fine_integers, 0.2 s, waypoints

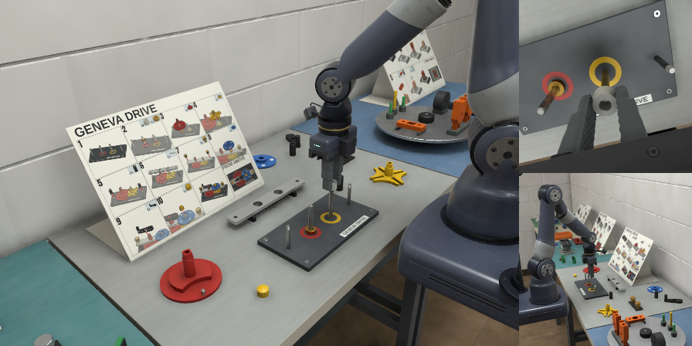R 347 119 956, 0 0 -100, 0 -100 0, 23. Base. Camera -114 807 1406, 63 -63 -46, -72 -69 -4
34704,11902,95601,31411,-16,0,2272,0,0,0

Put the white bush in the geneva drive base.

34701,11936,95071,31415,-20,1,0,-13,-17,3
